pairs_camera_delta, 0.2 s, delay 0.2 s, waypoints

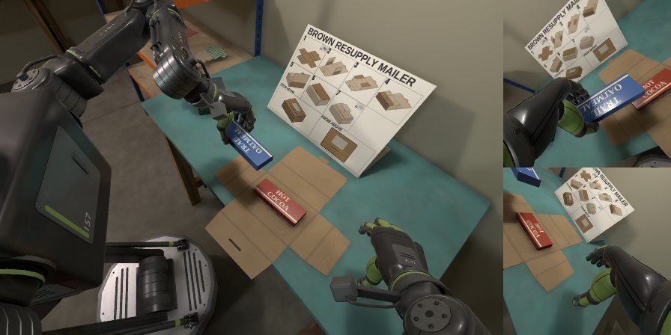R 220 171 455, 2 46 89, 29 -85 44, 83, tips 15 -2 124, 21 96 125, 4 96 125, -13 96 122, -28 98 106. L -35 -87 600, 3 61 79, -79 49 -35, 47, tips 15 -11 124, 20 -74 126, 4 -73 126, -12 -72 122, -28 -71 109. Base. Camera 591, 3 -59 -80

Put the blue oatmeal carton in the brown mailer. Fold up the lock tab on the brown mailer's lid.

R: position x=+13 y=+9 z=-13 rotation rx=+0.6 ry=-0.4 rz=-2.1 grip=+1 thumb thumb_x=+0 thumb_y=-1 thumb_z=+0 index index_x=+0 index_y=+1 index_z=-1 middle middle_x=+0 middle_y=-1 middle_z=-1 ring ring_x=+0 ring_y=+0 ring_z=+0 little little_x=+0 little_y=+0 little_z=+0 | L: position x=+55 y=+80 z=+5 rotation rx=-0.1 ry=+0.2 rz=-0.5 grip=-15 thumb thumb_x=-1 thumb_y=-20 thumb_z=-3 index index_x=+0 index_y=+10 index_z=-2 middle middle_x=+0 middle_y=+7 middle_z=-2 ring ring_x=+0 ring_y=+3 ring_z=+0 little little_x=+1 little_y=+2 little_z=+0 | base forward=+0 left=+0 turn_left=+0.0
